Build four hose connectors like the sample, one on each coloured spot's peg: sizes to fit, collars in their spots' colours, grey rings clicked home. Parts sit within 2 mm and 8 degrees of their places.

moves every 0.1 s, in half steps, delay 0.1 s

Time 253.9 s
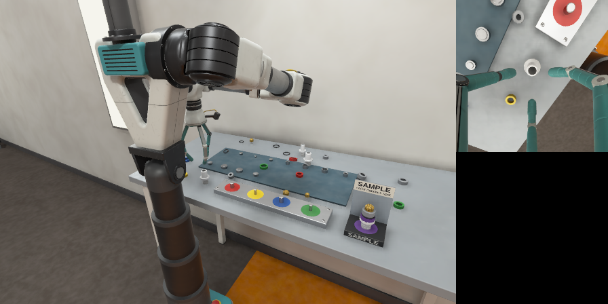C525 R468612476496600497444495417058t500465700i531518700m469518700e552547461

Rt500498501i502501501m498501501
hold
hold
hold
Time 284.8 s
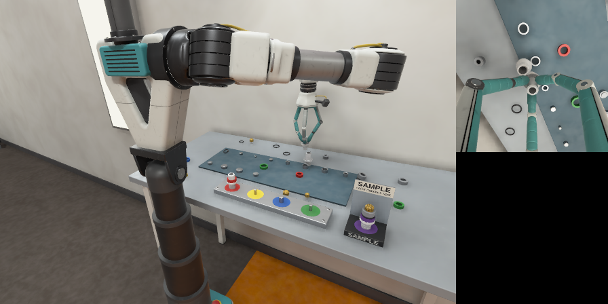C525 R572607490496600502401496490012t500489698i510506699m488507699e588527406

R478506376
R475508376
R475510376t500514495i480489491m521488491
R476510375i479489491m522487490
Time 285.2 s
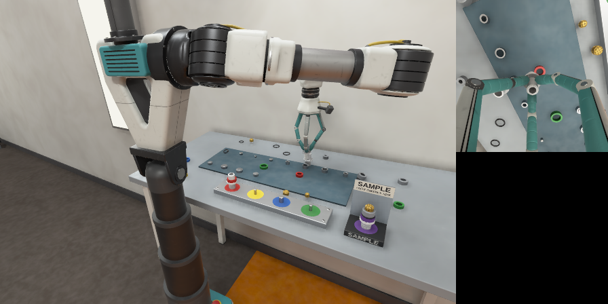C525 R568608470495600502401496490012t500489698i510506699m488507698e588524388

R478510376
R476510378
R475510376i480489491
R474510375
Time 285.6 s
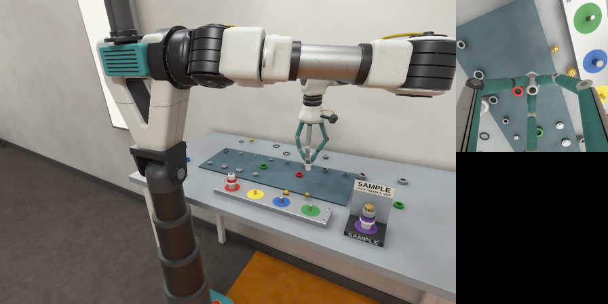C525 R565609451495600501401495490012t500489698i510506698m488507698e586520370

R475510374
R475510376
R475512382
R479514393
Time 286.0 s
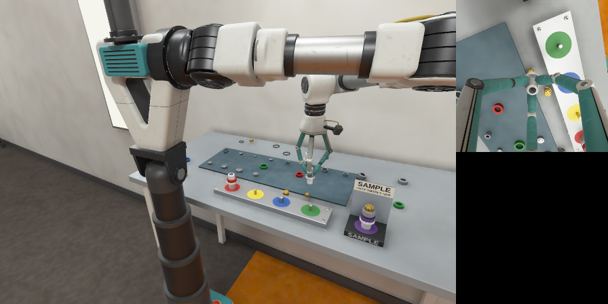C525 R561611431495600501401495490012t500489698i510506698m488507698e580512352

R482520413
R489528435e471476457
R493530463e486492477
R496526483
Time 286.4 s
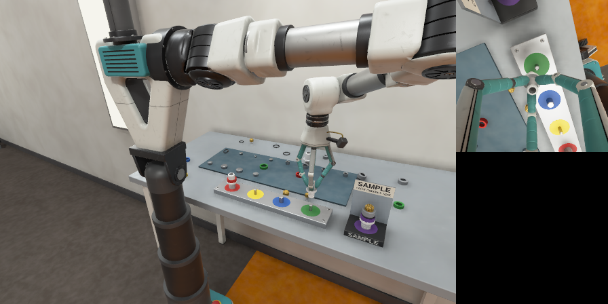C525 R558614416495600501401495490012t500489698i510506698m488507698e573505341

R498518493
hold
hold
hold
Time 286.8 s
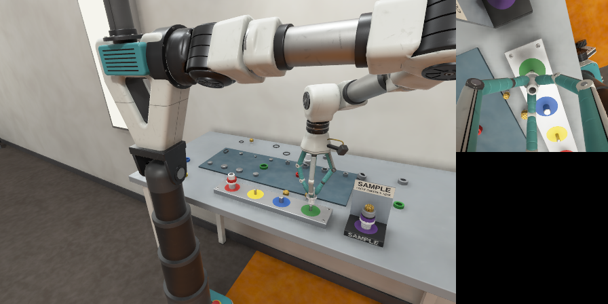C525 R557617414495600501401495490012t500489698i510506698m488507698e572505340

hold
Ri480490491m522488490
hold
R499500501
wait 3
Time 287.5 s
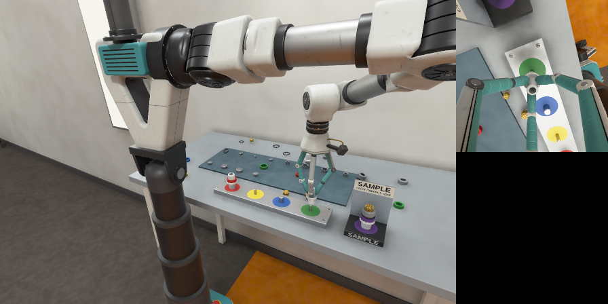C525 R557617414495600501401495490012t500489698i510507698m488507698e573505340

R499500499
Rt499513496m523488490
hold
hold
R500502497501500501500t499513496m522489491
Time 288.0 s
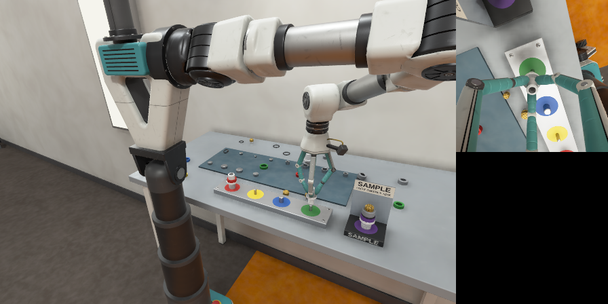C525 R557617414495600501401495490012t500489698i510506698m488507698e573505340

R500504494
R501506493502500504500t499512496i481491492m521489491
R501506493500500506500t499512496m520489491
Rt499511496i482492493m519490492
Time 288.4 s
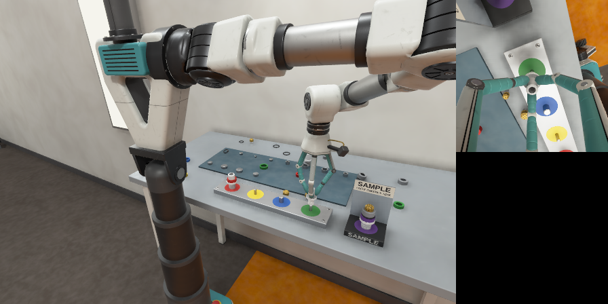C525 R557618413494600502401494490012t500489698i510507698m488507698e572505339

Rt499511496i483492493
R499502499t499511496
hold
Rt499511496m520490491
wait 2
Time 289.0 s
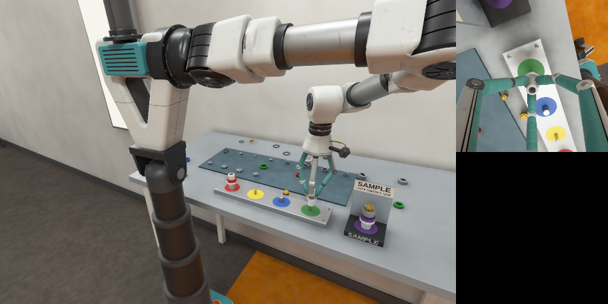C525 R557618413492600501401492490012t500489698i510507698m488507698e572505339

R500502500
R501504501
R501506501
R499508501
R500512500
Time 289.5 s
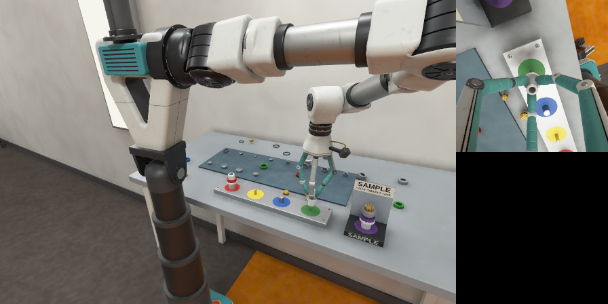C525 R558619413492600501401492490012t500489698i510507698m488507698e572505340

R499516499
R499518499
R499520499
R499518499
